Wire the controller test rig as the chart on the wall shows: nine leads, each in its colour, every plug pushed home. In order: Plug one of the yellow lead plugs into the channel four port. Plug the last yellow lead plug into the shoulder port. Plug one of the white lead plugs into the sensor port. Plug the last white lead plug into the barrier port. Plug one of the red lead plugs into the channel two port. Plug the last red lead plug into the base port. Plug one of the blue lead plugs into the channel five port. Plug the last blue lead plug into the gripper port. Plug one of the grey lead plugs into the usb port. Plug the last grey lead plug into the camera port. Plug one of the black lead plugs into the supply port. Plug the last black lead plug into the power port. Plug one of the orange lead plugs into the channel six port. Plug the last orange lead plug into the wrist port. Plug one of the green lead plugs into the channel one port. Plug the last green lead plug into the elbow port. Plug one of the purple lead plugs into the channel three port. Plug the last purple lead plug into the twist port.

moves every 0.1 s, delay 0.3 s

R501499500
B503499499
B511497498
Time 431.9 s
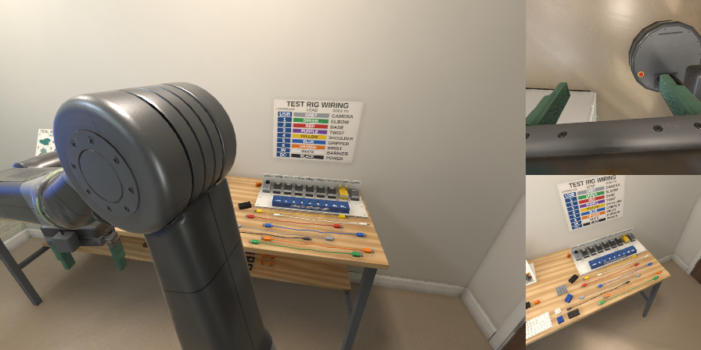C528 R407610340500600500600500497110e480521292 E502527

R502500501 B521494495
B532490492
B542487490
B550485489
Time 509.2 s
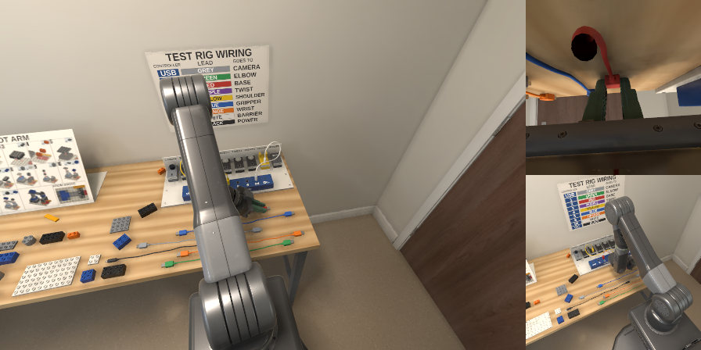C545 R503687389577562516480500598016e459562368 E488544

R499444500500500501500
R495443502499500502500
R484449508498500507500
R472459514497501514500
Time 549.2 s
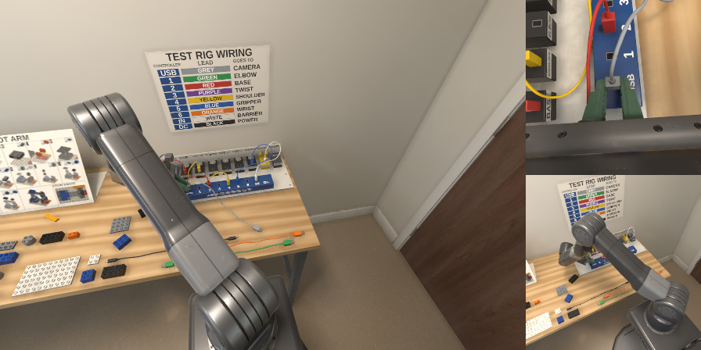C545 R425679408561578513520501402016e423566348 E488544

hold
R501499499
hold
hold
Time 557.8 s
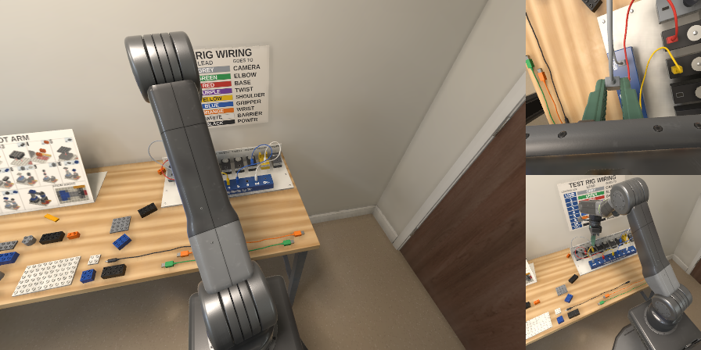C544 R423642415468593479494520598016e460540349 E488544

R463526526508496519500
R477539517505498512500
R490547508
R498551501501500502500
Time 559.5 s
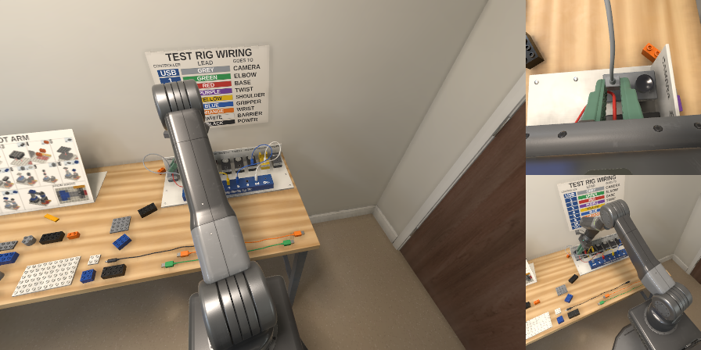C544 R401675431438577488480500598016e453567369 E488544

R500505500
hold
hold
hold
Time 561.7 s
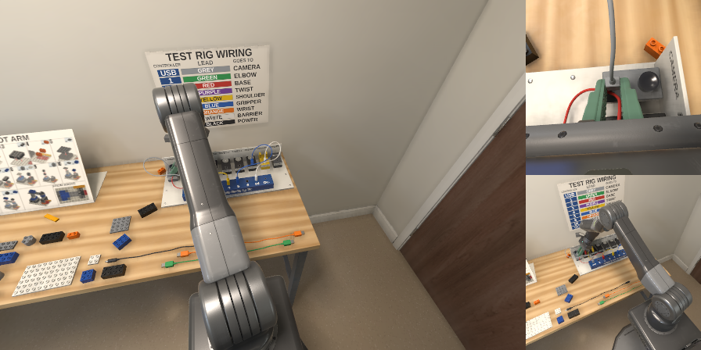C544 R401679430438577488481500598016e453569370 E488544

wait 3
R506487500
R512473502500500499500
R520458505502500493500
R525451506503500485500
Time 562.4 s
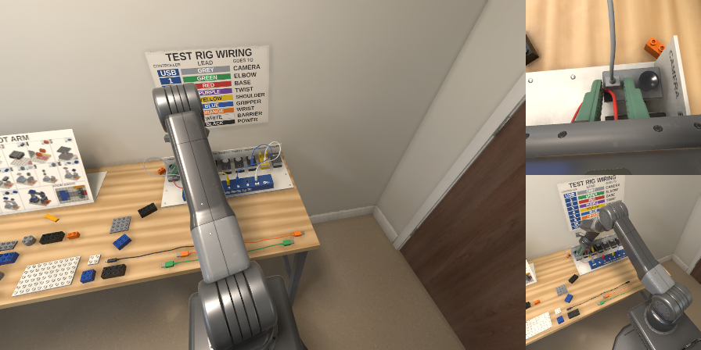C545 R401678430438578488481500598025e453568369 E488544

R526446504505500476500
R526447501506500470495
R528452492506500467500
R532462481506500467500
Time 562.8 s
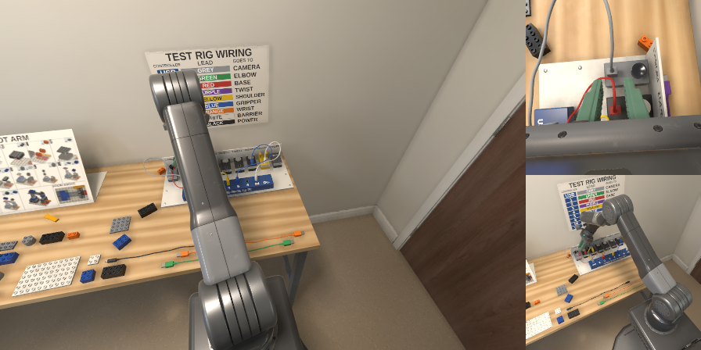C545 R410660432450586491481500598025e455554361 E488544

R534480467506500472505
R536496456505500477500
R537506451504499480500
R537509451503499481500
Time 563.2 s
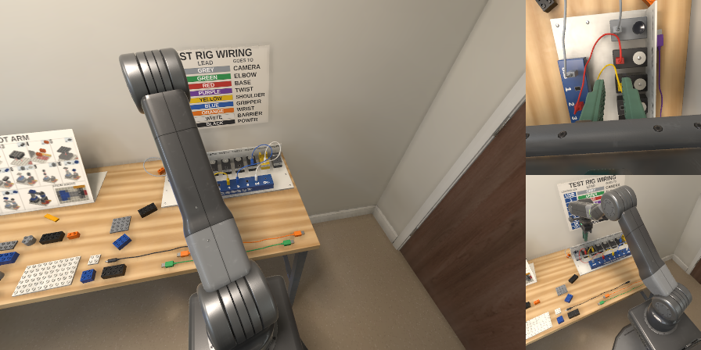C544 R423642428493600499481500598020e452542347 E488544

R536512451503500482500
R535514451504500482500
R535514453504500482500
R535513454503500482500
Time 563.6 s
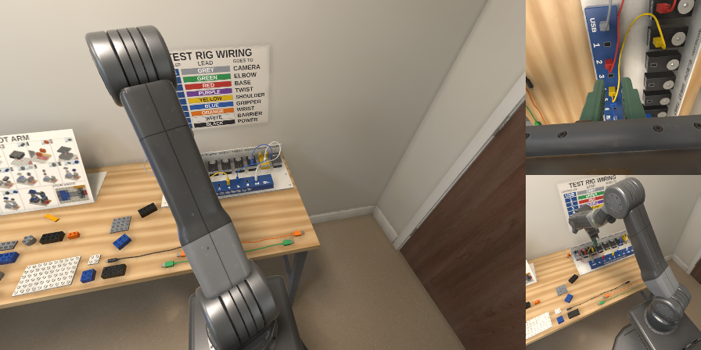C544 R438645408522597505480499598020e453532335 E488544

R536511454503500482500
R536508453503499482500
R536507451503499483500
R535509451503500483500
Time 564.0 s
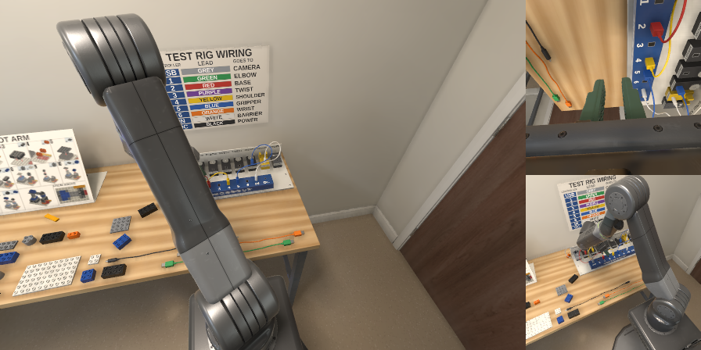C544 R451650390544590510480499598020e451530329 E488544

R534516454503500484500
R531525459503500485500
R523538470502500489500
R515547482501501493500
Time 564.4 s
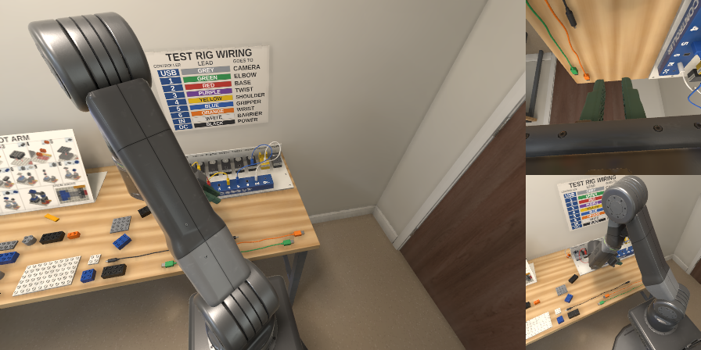C544 R467655368567573515479499598020e444531325 E488544

R508542492
R503529498
R501514499
R501504499
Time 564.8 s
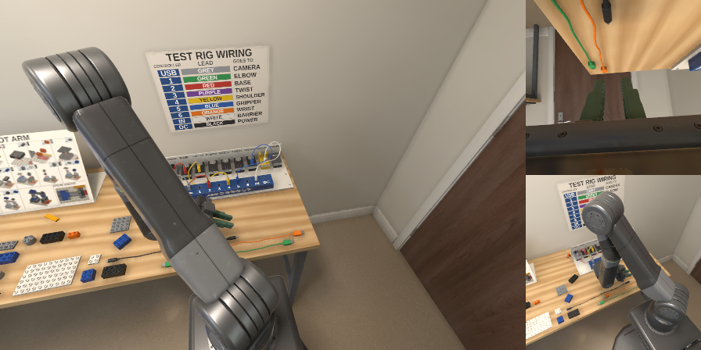C544 R476672357577561517479500598020e429548335 E488544

hold
R500500500
R500502500
R498511501
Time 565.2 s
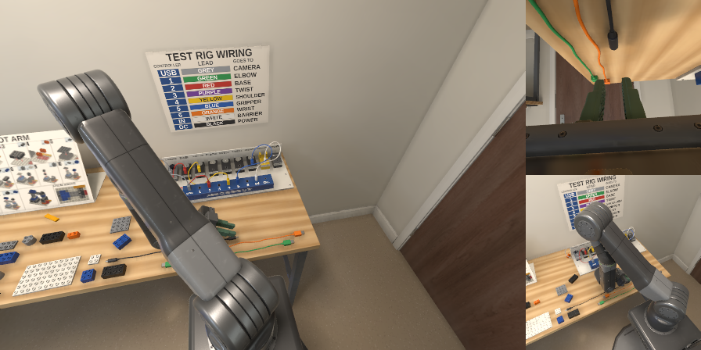C544 R476677356577562516479500598020e427551338 E488544

R495521502
R495524502
R498521501
R500516499
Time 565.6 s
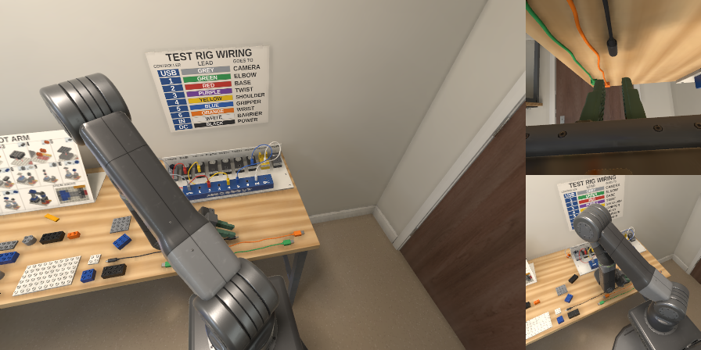C544 R475682357577562516479500598020e424556340 E488544

R501512499
R501506499
hold
hold
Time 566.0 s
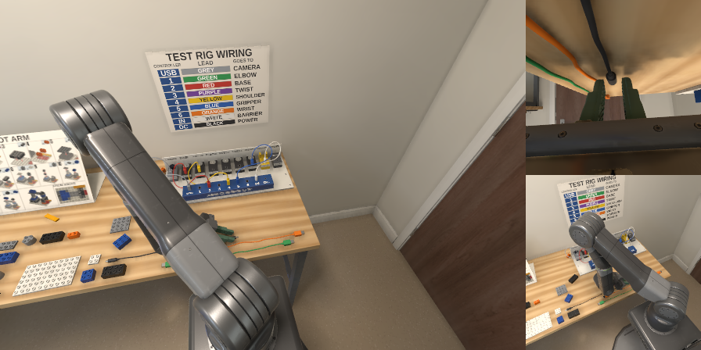C544 R474689357577562516479500598020e421562343 E488544

R501500500500500500480
hold
hold
hold
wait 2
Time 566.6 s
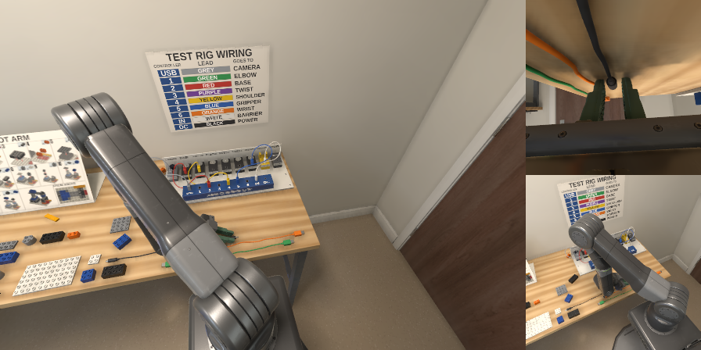C544 R474690357577562516479500598012e420564343 E488544

hold
hold
R502488499
R504476500503502501500
R512471502512510504500
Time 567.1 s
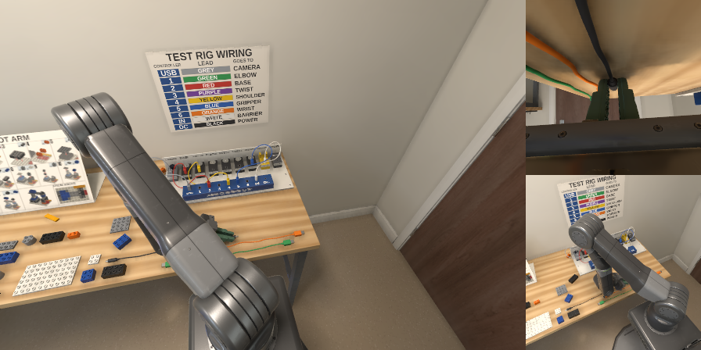C544 R474690358577562516479500598011e420564343 E488544

R522475504521517506500
R528483505525521508500
R529492505526523508500
R530497505527524508500
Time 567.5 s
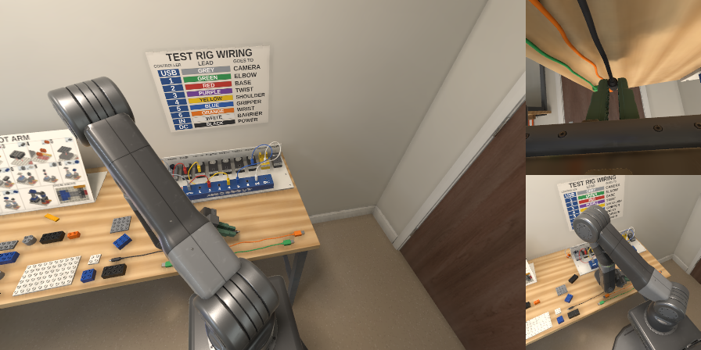C544 R477681358576563516489488599011e426555341 E488544

R531499505527524508500
R532498505526524508500
R531497506526524508500
R529497507526524508500
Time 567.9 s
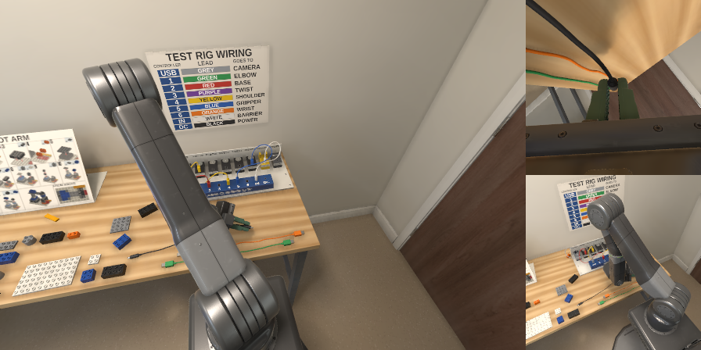C544 R490678361574565515525452584011e439549347 E488544

R528497508526525508500
R525496511526525508500
R521496515526525508500
R515495519525525508500
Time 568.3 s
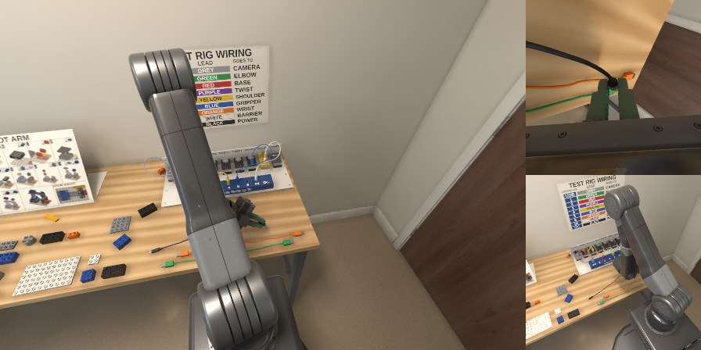C544 R504677364571569515559430540011e460546355 E488544

R510494524525526508500
R504493530525526508500
R499492536524526507500
R495491542523526507500
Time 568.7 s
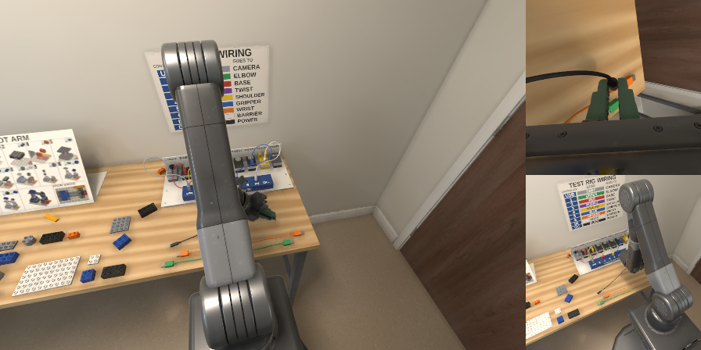C544 R510675373568572514573433487011e471543356 E488544

R492489545523527507500
R491488546524527507500
R491487547524527507500
R490488548523527507500
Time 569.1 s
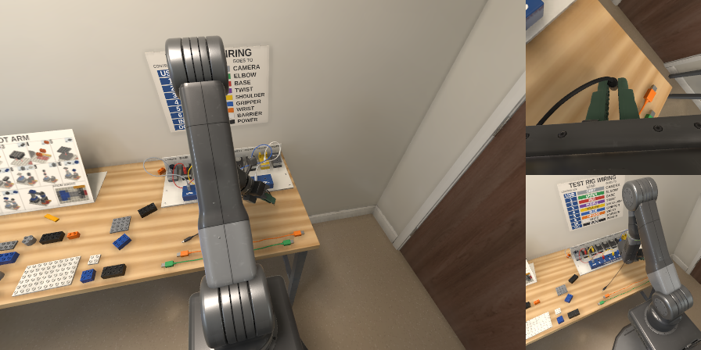C544 R510672388566574513566451444011e472542355 E488544

R490492548522526507500
R490505545518522506500
R492516540514517504500
R495520528508509502500
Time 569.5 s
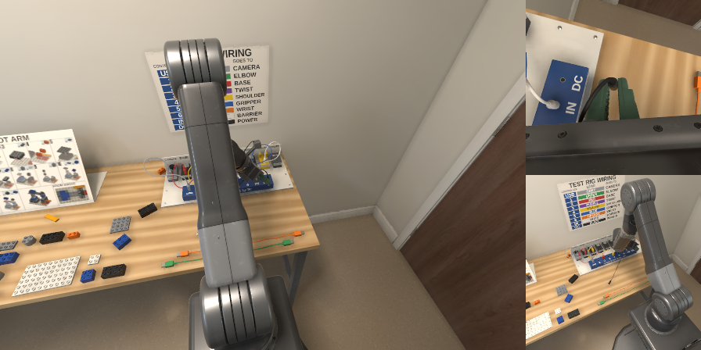C544 R505667411563577512535486407011e471544357 E488544

R497517515
R499510505501500500500
hold
hold
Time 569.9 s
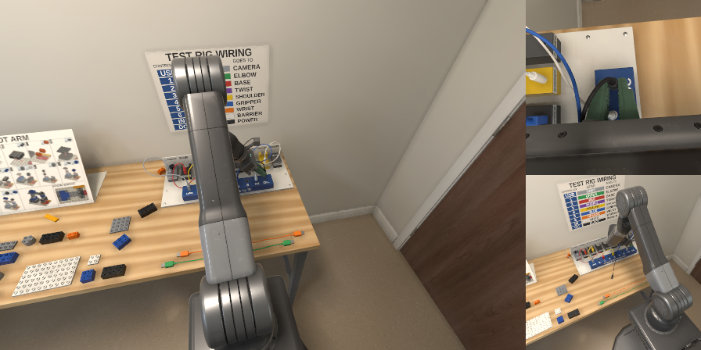C545 R502674424562578512519500402011e469554365 E488544

hold
hold
hold
R499499499
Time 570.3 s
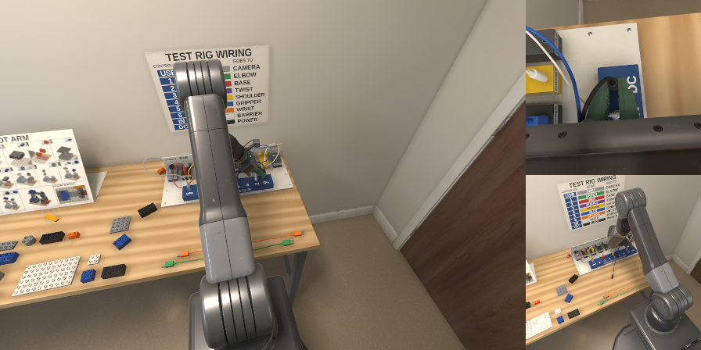C544 R502675425562577512519500402011e469555366 E488544

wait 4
R502498498
R504497497
R504499498
R502501499
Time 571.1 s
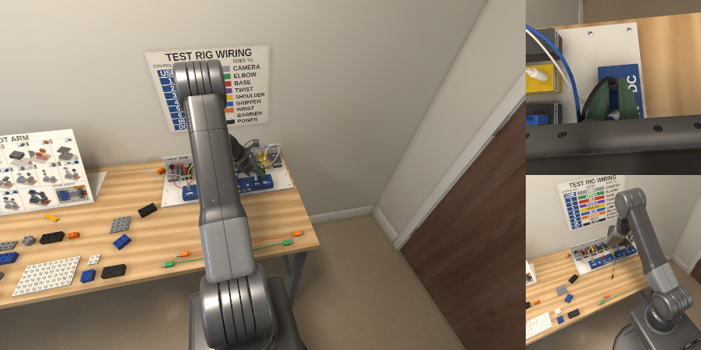C544 R502675425562577512519500402011e469555366 E488544

R501503500
R501504499
R501504499
R501504499
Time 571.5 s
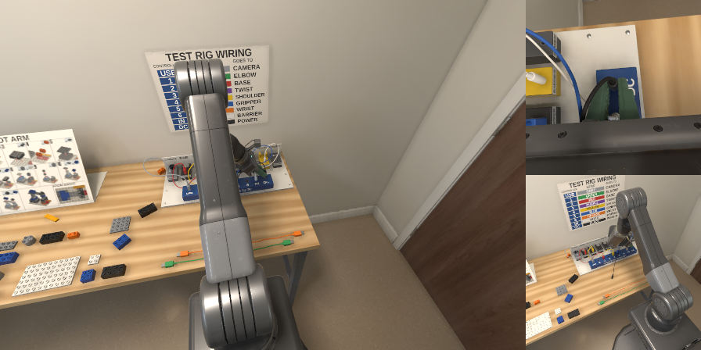C544 R503675424562578512519500402011e469554365 E488544

hold
hold
hold
hold
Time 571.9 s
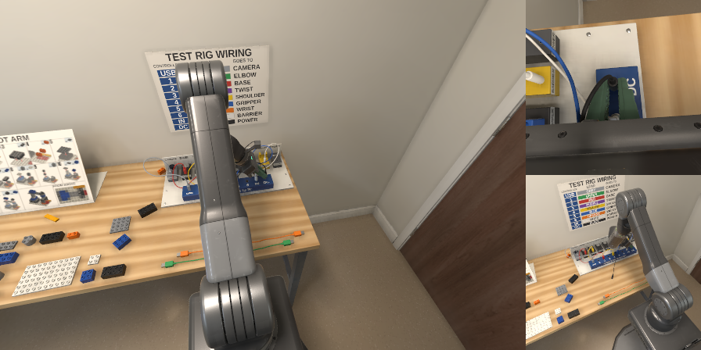C544 R503677424562577512519500402011e469556366 E488544

R501497499
R501494499
R500491499
R499491499
hold
R500497500
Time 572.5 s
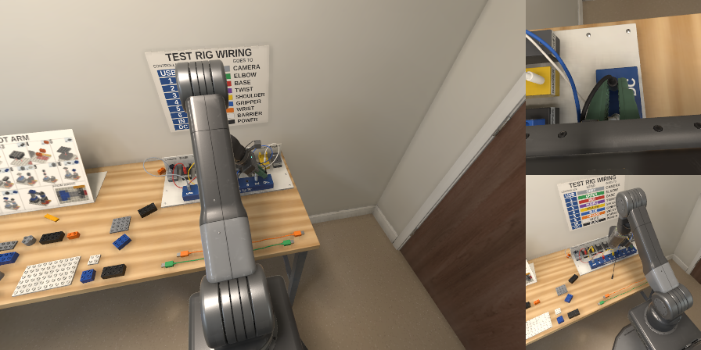C544 R504675424562578512519500402011e470554365 E488544

hold
hold
hold
R499503498
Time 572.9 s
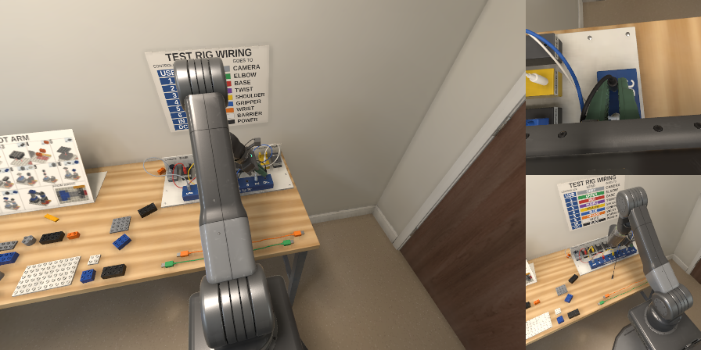C544 R503673424562577512519500402011e470553365 E488544

R499506498
R499506498
R500505499
R500505499
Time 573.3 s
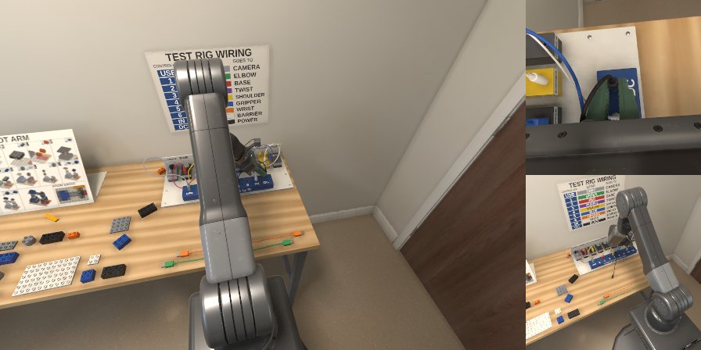C544 R503674424562577512519500402011e469554365 E488544

R500505499
hold
R500502498
hold
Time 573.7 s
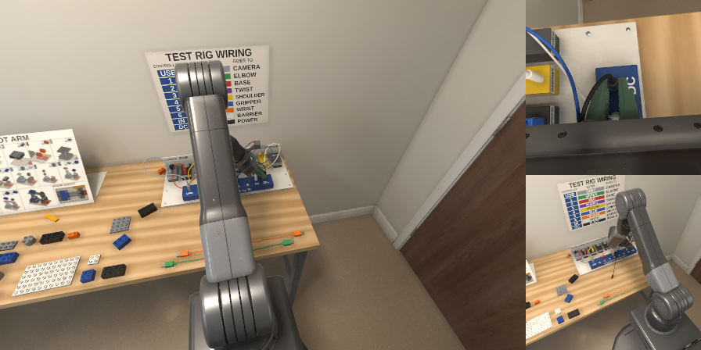C544 R503677424562577512519500402011e469556366 E488544

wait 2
R501505498500500501500
R502508498
R502511498499500502500
R503513499499500503500
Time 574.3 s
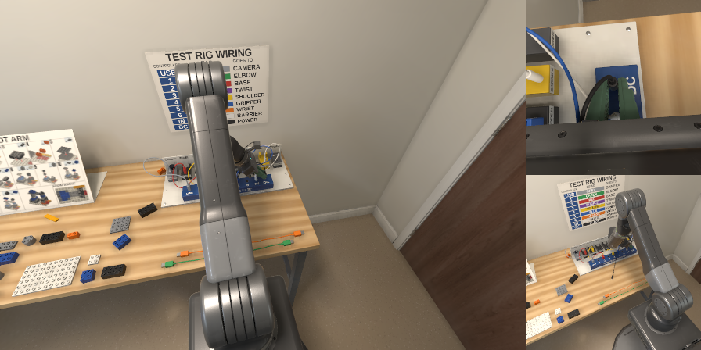C544 R503677424562577513519500402011e469556367 E488544

hold
hold
R501505498499500500500
R500501497500500499500
